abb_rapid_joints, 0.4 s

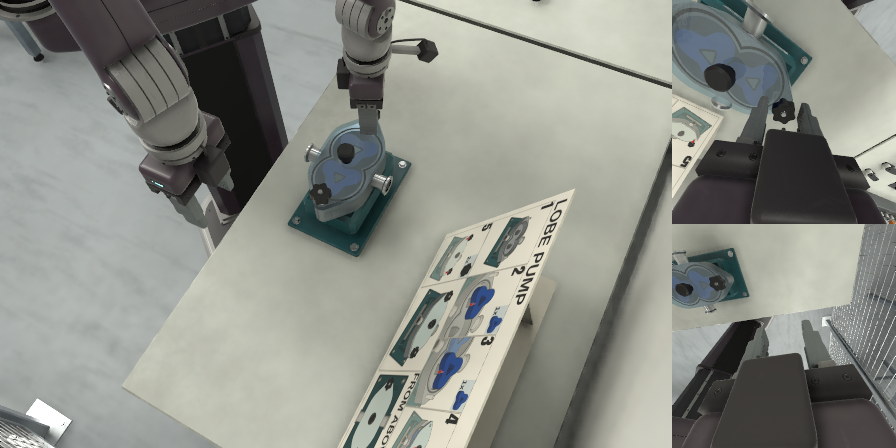R joints -18 24 23 103 0 30 -22, 415 -73 292, 0 0 -100, 65 -76 0, 49. L joints 5 4 86 90 -68 0 -54, 267 207 133, 0 0 -100, -89 46 -1, 43. Torso joints 939. Base. Camera 852 -23 943, -46 11 -88, 38 92 -8
T_ROB_R: MoveAbsJ [-18.0,23.7,22.8,102.8,0.1,30.4,-22.3], vmax, fine, tool0;
T_ROB_R: g_MoveTo 49.4;
T_ROB_L: MoveAbsJ [5.1,3.9,85.5,90.4,-68.1,-0.3,-54.5], vmax, fine, tool0;
T_ROB_L: g_MoveTo 43.4;
Set_torso [938.6];
Set_base [0.0,0.0,0.0];

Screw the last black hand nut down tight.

T_ROB_L: MoveAbsJ [5.3,4.1,85.0,90.8,-68.2,-0.3,-54.6], vmax, fine, tool0;
T_ROB_L: g_MoveTo 33.1;
Set_base [0.1,0.1,0.0];
